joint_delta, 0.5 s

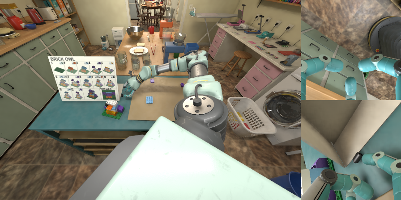R joints 66 76 -91 96 -65 27 -58, 530 -369 910, 56 52 -64, -48 -43 -77, 39, tips 0 24 108, 26 15 145, -26 15 145. L joints 123 79 -108 117 -122 125 -84, 360 425 1093, -1 0 -100, 21 -98 0, 27, tips 0 22 133, 18 -11 133, -18 -10 133. Torso joints 405. Base. Head -54 50. Camera 70 -62 1436, 38 -52 -77, -81 -59 0

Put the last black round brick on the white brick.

R491475498481501486504504t500502503i502501501m498501501 L500500500499500500500499t500500500i500501500m500500500 B500500500
